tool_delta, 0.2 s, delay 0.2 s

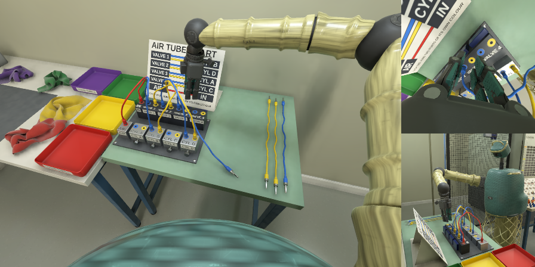R -41 468 629, -13 99 -2, 19 0 -98, 24. Camera 1446, 0 76 65, 100 0 0

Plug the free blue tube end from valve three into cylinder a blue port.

R542504473496506471500
